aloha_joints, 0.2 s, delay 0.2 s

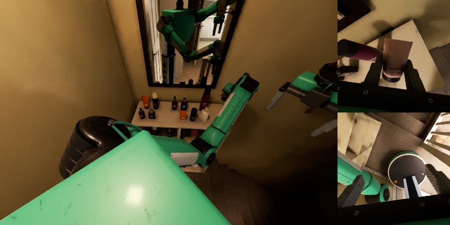R joints 121 18 -102 96 -64 85 -97, 543 -6 408, 5 1 -100, -16 -99 -2, 110. L joints 47 -16 10 79 136 93 -7, 773 268 203, 40 45 -80, 21 -90 -39, 37. Torso joints 810. Camera 111 60 672, 46 53 -72, 75 -66 0
[0.812, -0.277, 0.168, 1.372, 2.365, 1.617, -0.129, 0.34, 2.110, 0.319, -1.781, 1.673, -1.114, 1.476, -1.699, 1.00, 0.810]

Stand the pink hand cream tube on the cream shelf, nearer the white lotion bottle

[0.651, -0.230, -0.012, 1.410, 2.351, 1.401, 0.210, 0.25, 2.111, 0.319, -1.780, 1.671, -1.112, 1.478, -1.701, 1.00, 0.809]
